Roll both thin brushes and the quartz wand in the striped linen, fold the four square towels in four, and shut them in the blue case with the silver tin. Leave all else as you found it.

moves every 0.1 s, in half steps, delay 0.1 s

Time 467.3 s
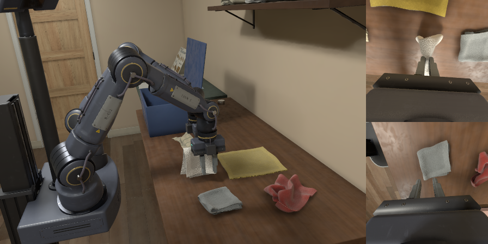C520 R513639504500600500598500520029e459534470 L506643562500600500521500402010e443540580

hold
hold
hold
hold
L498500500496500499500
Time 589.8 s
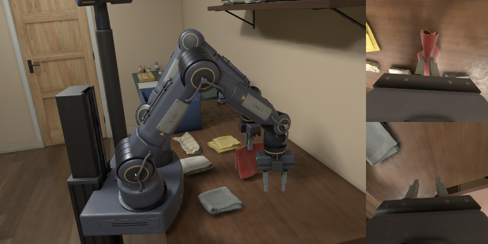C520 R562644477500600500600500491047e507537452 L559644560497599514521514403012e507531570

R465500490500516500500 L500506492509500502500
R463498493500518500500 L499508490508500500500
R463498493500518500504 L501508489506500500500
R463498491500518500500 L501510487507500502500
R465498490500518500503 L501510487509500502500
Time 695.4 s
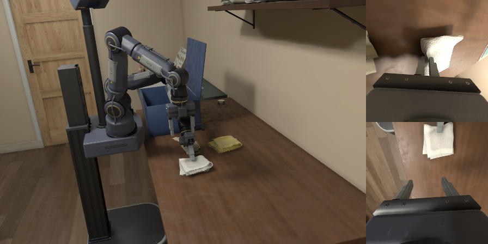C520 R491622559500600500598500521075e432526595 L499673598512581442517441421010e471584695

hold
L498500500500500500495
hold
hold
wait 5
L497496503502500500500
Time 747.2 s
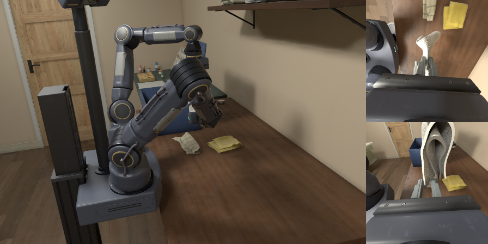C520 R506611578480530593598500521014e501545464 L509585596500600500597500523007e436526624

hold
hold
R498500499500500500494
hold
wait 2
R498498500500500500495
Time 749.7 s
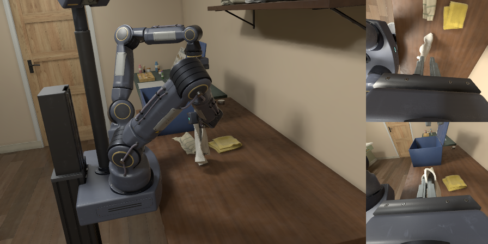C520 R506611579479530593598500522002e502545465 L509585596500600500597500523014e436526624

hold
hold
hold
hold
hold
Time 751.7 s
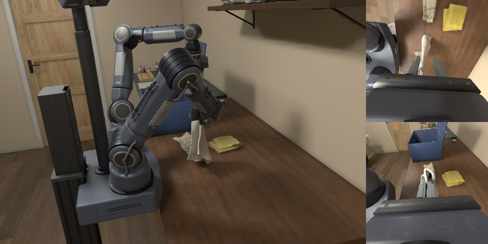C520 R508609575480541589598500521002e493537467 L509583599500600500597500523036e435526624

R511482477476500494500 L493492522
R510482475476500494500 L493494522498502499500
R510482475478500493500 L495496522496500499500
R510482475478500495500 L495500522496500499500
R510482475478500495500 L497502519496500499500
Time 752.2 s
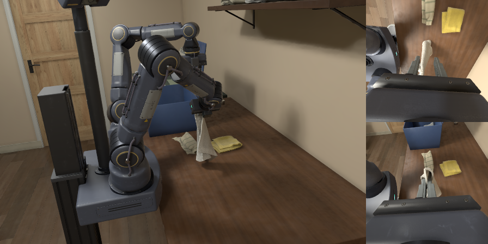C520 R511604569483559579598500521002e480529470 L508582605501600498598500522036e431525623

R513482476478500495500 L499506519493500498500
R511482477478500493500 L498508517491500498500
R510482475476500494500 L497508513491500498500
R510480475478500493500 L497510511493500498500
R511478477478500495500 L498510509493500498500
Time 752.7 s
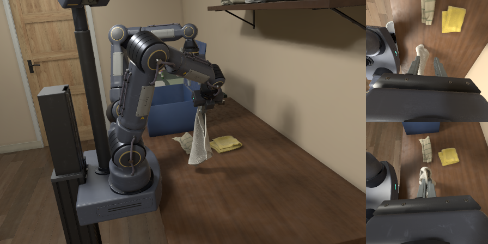C520 R514600563486575565598500522002e474525471 L508584609502600492598500522036e429525624

R511478479478500495500 L499510511491500498500
R509478479478500495500 L499510511491500498500
R509478479478500493500 L499510511491500498503
R509476479478500493500 L498510509493500498500
R509476479478500495500 L498510509493500498500
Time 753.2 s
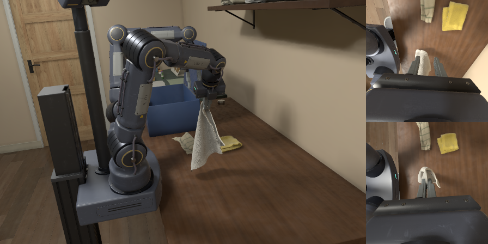C520 R517594557490587549598500522002e472524472 L508587612504599484598500521036e427525624

R509478479476500496500 L498510509491500498500
R511478479476500496500 L499510511491500498497
R512476481478500495500 L499510511493500498500
R509476479478500495500 L498510509493500498495
R509476477478500493500 L498510509491500498505
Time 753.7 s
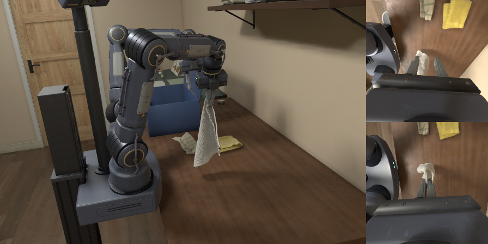C520 R520589552493595530598500522002e473524476 L508590615505597477598500521039e427526624

R509476479478500493500 L499508511491500498500
R511476479478500495500 L499508511493500498500
R511474479478500495500 L498510509493500498500
R509478479480500495500 L498508507493500498500
R504482484483500496500 L498506507494500500500
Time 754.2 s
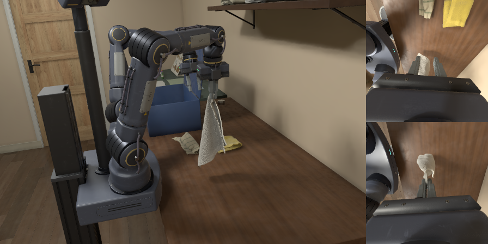C520 R524582546498599510598500522002e475524480 L508593618507595470598499522034e427526625

R503486487487500497500 L499504504496500499500
R504490491491500498500 L499504502
R500494494
L498498499500500500500
hold
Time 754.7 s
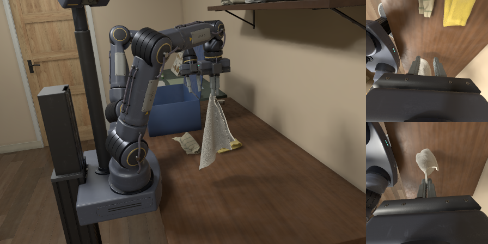C520 R525579544500600500598500522002e476524482 L508594619508594467598499521034e427526626

hold
hold
hold
hold
hold
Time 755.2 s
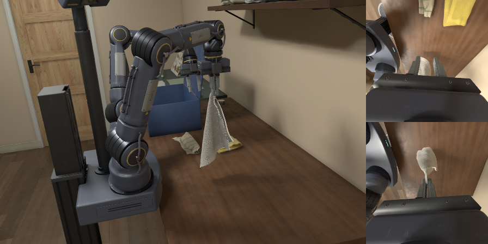C520 R525579543500600500598500522002e476524482 L508594619508594467598500521034e427526626

hold
hold
hold
hold
hold
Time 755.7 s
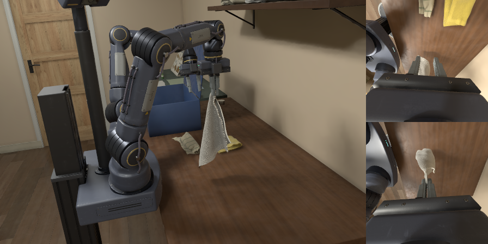C520 R525579543500600500598500522002e476524482 L508594619508594467598500521034e427526626

hold
L499498496
hold
hold
hold
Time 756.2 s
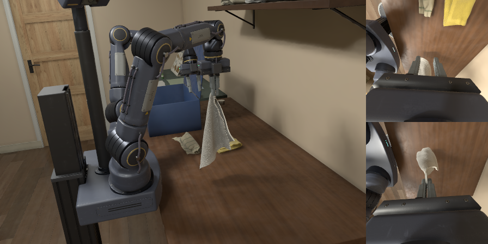C520 R525579543500600500598500522002e476524482 L508594619508594467598500521034e427526626

hold
hold
hold
hold
hold
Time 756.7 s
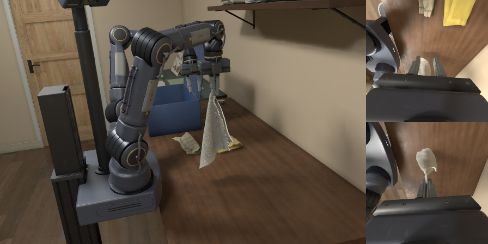C520 R525579543500600500598500522002e476524482 L508594619508594467598500521034e427526626

hold
hold
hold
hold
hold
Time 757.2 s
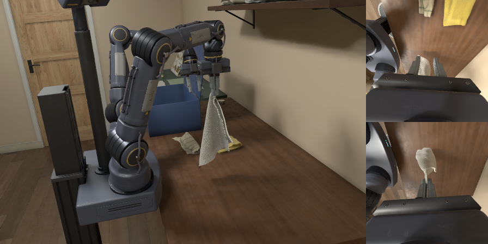C520 R525579543500600500598500522002e476524482 L508594619508594467598500521034e427526626

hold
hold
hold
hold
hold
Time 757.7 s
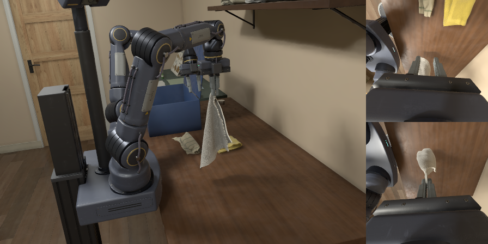C520 R525579543500600500598500522002e476524482 L508594619508594467598500521034e427526626

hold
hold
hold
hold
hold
R498498499500496500500 L497500497498500500500
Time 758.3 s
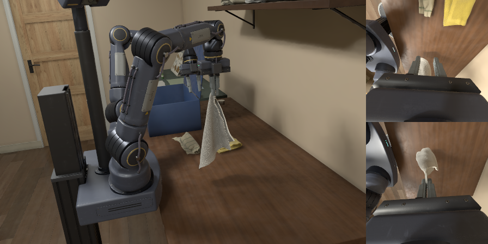C520 R525579543500600500598500522002e476524482 L508594619508594467598500521034e427526626

R496500499500492500500 L497502495498502500500
R496500501500486500500 L499502494498504499500
R494498501500482500500 L498502492496504499500
R492498500500476500500 L497504488494504500500
R490498501500472500500 L498504486494506500503
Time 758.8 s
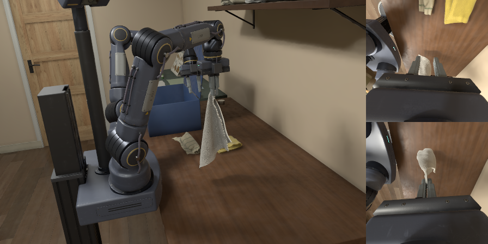C520 R524579544500600500595500532002e476524482 L508595618507593464598500519034e428527626

R490498502502470500500 L498504486494506500500
R490498502502470500500 L498506486494506501500
R490500502500470500500 L497506486494506501496
R490498502500472500500 L498504486494506500500
R490498502500472500500 L497504486494506500500
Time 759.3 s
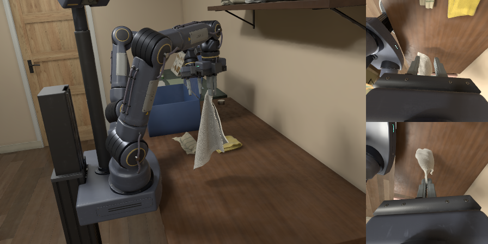C520 R522579545500600500582500557002e476524481 L508596614504591458599502514037e429527628

R492498502500470500500 L497506486494506500505
R492500502500470500500 L498506486494506500500
R490500502500470500500 L499504488494506500500
R490500502500470500500 L499504488492506500500
R490498502502470500500 L497504486492506500500
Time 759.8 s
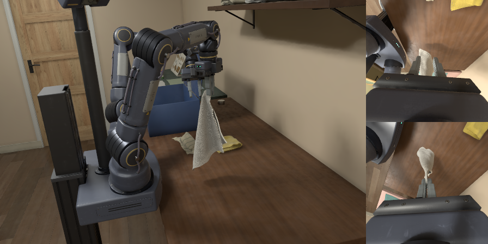C520 R520579546500600500564500576002e476524481 L508598611502588453600502508032e431528629

R490498502502470500500 L498504486494506500500
R490498501500472500500 L498504486494506501500
R490498502500472500500 L498506486494506501500
R490498502500470500500 L498506486494506500500
R492498502500470500500 L497504486494506500500
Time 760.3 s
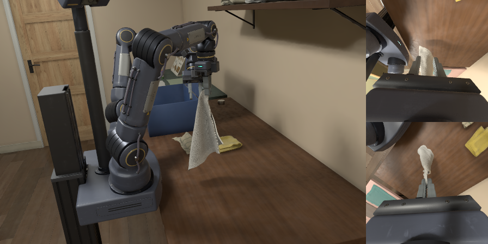C520 R518579547500600500542500591002e476525481 L508600608499585447600503502032e433529631

R492500500500470500500 L497504486494504500503
R490500502500470500500 L497504488494506500500
R490498502500472500500 L499506488494506500500
R490498502500472500500 L498506486494506500500
R490500502500470500500 L497504486494506500496
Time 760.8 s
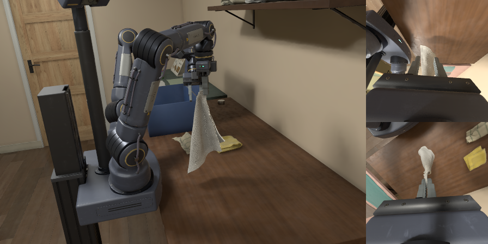C520 R517579548500600500517500599002e477525480 L508601605496582443600503497035e435531632

R490500502500470500500 L497504486494506500500
R490498502502470500500 L497506488494506501495
R490498502502470500500 L499506488494506501505
R490498501500472500500 L498504486494506500500e508510515
R490498501500472500500 L498504486494506500500
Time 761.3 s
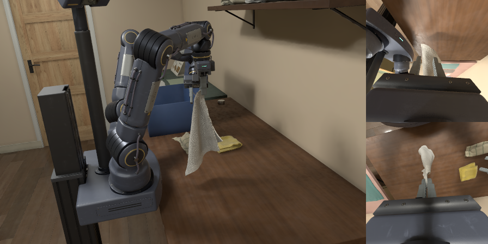C520 R515579549500600501489499599002e477525480 L508603602492578438600503491030e438532634

R490498502500470500500 L497504488492506500500
R490498502500470500500 L497504486492506500500
R490500502500472500500 L497504486494504500500
R490500502500470500500 L498504486494506500500
R490498502500470500500 L499504488494506500503
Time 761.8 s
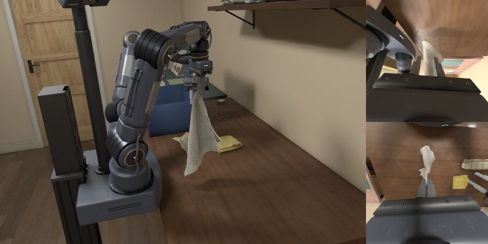C520 R512579550500600500464500593002e478525480 L508604599489574434599502486030e440534637

R492498502500470500500 L499506488494506500500
R490500502500470500500 L497506486494506500500
R490500501500470500500 L497504486494506500496
R490498501500472500500 L497504488494506500500
R490498502500470500500 L499504488494506501500
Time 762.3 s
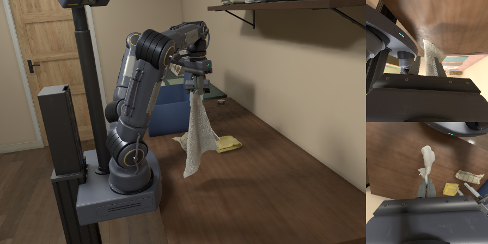C520 R511579551500600500440500580002e478525480 L507606596485570430598501480033e443536639

R490498502500470500500 L498504486494506501505
R492500502500472500500 L497504486494506500500
R490498502500472500500 L497504486494506500500
R490498502500474500500 L497504488494504500500
R492498500500478500500 L498502490494504500500
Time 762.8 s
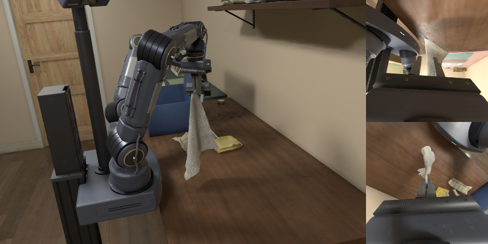C520 R509579552500600500421500562002e479526480 L507607593481566427597501475028e446539641

R494500500500484500500 L498502492
R496498499502488500500 L499502494498502500500
hold
R498498499
hold
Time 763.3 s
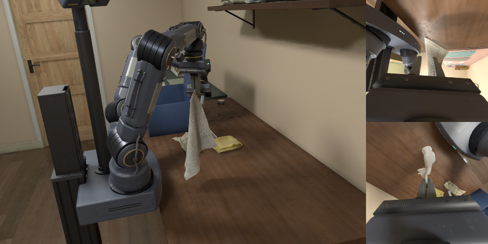C520 R508579552500600500415500553002e479526479 L507608592479564426596500473028e447540642

hold
hold
hold
hold
hold
hold
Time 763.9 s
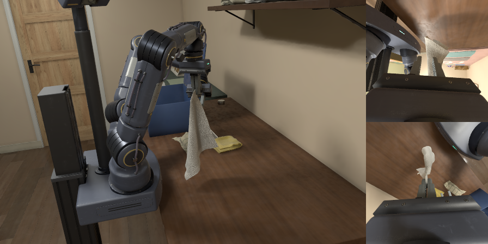C520 R508579553500600500415500553002e479526479 L507608592479564426596500473028e447540642

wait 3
R498494499
R498488499
R498480499
R497474497498498500500
R497468497
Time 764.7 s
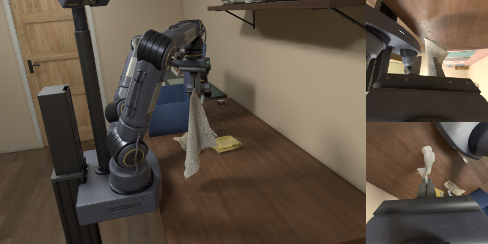C520 R508577553500600501415500553002e479526479 L507608592479564426596500473028e447540642

R498464499
R498466499
R498470499
R498478499
R498484499
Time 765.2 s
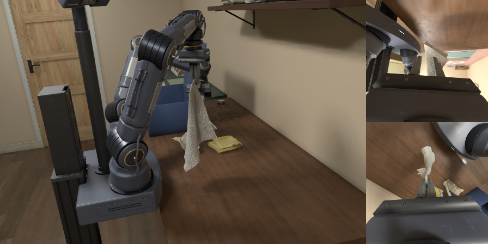C520 R508569552500600500415500552002e480526481 L507608592479564426596500473028e447540642

hold
hold
hold
hold
hold
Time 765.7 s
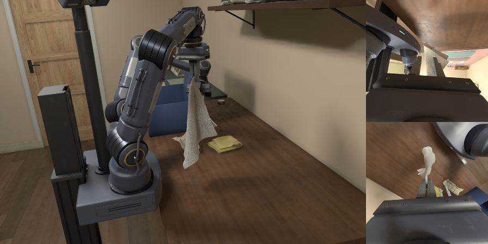C520 R508567552500600500415500552002e480526482 L507608592479564426596500473028e447540642

hold
hold
hold
hold
hold
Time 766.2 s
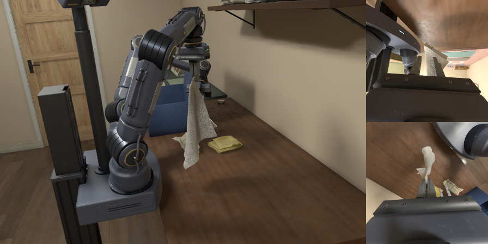C520 R508567552500600500415500552002e480526482 L507608592479564426596500473028e447540642

hold
hold
hold
hold
hold
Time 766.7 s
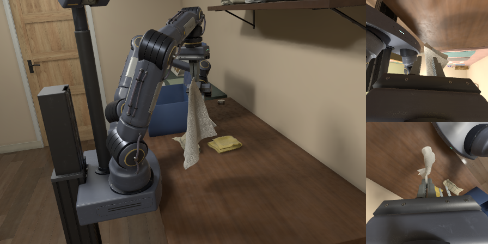C520 R508567552500600500415500552002e480526482 L507608592479564426596500473028e447540642

hold
hold
hold
hold
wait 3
R500498498500504500500
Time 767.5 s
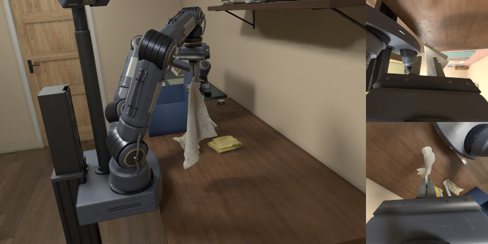C520 R508567552500600500415500552002e480526482 L507608592479564426596500473028e447540642

R501498498500510500500 L498498499500498500500
R501500498500518500500
R503500497500522500500 L500498498500496500500
R506500499500528500500 L500498500500494500500
R506500499500534498500 L500498500500494500500
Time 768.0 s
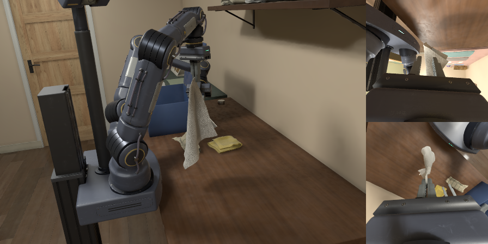C520 R509567552499600500423500563002e480526482 L507608592481564425597500475028e447540641

R506500499500538498500 L500496498500494500500
R508500498502538500500 L500496498500494500500
R508500498502538500500 L500498498502494500500
R507502496500538500500 L500498498502494500500
R505500497500536500500 L500498498500494500500
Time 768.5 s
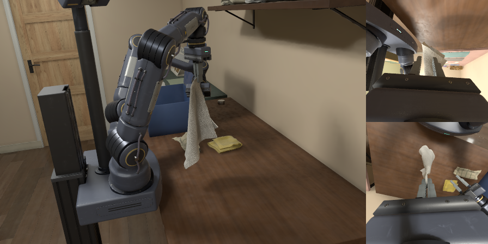C520 R511567552500600500449500586002e479525483 L508608592485564425598500481028e445539641

R508500498500536500500 L500498500500494500500
R508500498500538498500 L500498498500494498500
R506502499500538498500 L498496499500494498500
R505502497500538500500 L498496499500494500500
R508500498500536500500 L500498500500494500500
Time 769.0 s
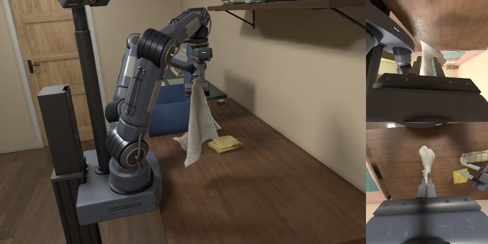C520 R513568552500600500480500598002e479525484 L508607592490564424599500486028e443537640

R508500498500536500500 L500498500500492500500
R506500499500538500500 L500498498500492500500
R505500497500538500500 L500496498500494500500
R508500498500536500500 L500498498500494500500
R508502498500536500500 L500498500500494500500
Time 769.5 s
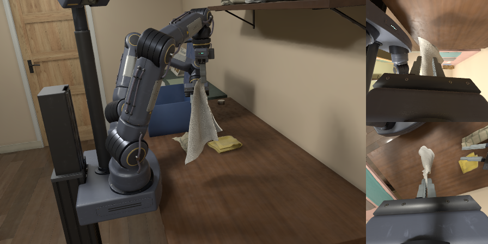C520 R516568552500600500513500599002e479525485 L508607592494564423600500492028e441536639

R508502498500538500500 L498498499500494500500
R506500499500538498500 L500496498500494500500
R506500499500536498500 L500498498500494500500
R507500496502536500500 L500498500502494500500
R507502496502538500500 L500498500502494500500
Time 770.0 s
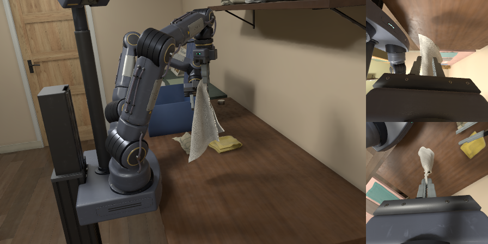C520 R518569552500600499545501589002e479525486 L509607592498564423600500498028e439535638

R507500496500538500500 L500496498500494500500
R506500499500536500500 L498498499500494500500
R508500498500536500500 L500498498500494500500
R507502496500538500500 L500498498500494500500
R507502496500538500500 L500496500500494500500
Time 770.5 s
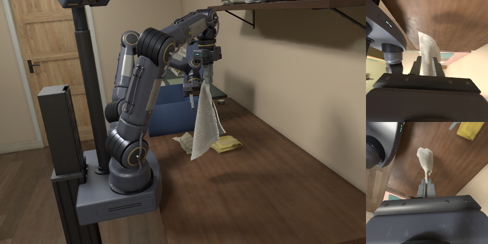C520 R521569552500600500573500569002e479525487 L509606592503564423600500503028e437534637

R507502496500536500500 L498496500500494500500
R505500497500536500500 L500498498500494500500
R505500497500536500500 L500498498500494500500
R508500498500536500500 L500498498500494500500
R508502498500538500500 L500496498500494500500
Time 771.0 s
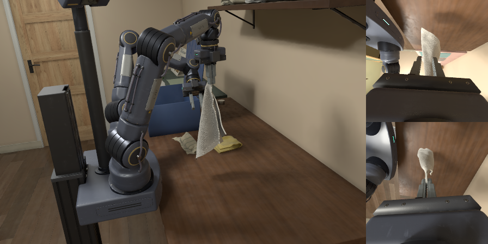C520 R523570551500600499591500541002e479525488 L509606593507564424600500509028e436533636

R507502496500538500500 L500498498500494500500
R507500496500538500500 L500498500502494500500
R507500496500538500500 L498498500502494500500
R507500496500536500500 L498496499500494500500
R507500496501536498500 L500498498500494500500
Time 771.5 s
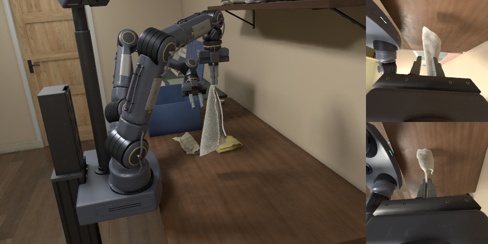C520 R525571551499600499600501508002e479525489 L510606593511565424599500514028e434532635

R508502498501538498500 L500498500500492498500
R506502499500536500500 L500496500500492498500
R505500497500536500500 L500496500500494500500
R507500496500538500500 L500498498500494500500
R507500496500538500500 L500498498500494500500
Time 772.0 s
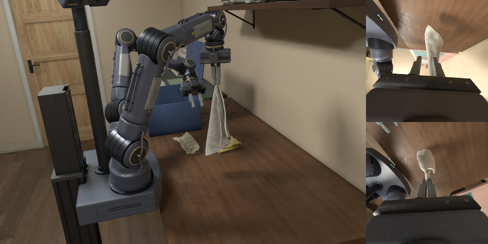C520 R528571551500600500597500475002e479525491 L510605593516564425598500520028e432531633

R505500497500536500500 L500498498500494500500
R505500497500536500500 L500498500500494500500
R505500497500536500500 L498498500500494500500
R505500497500538500500 L498496500500494500500
R505500497502538500500 L500496498500494500500
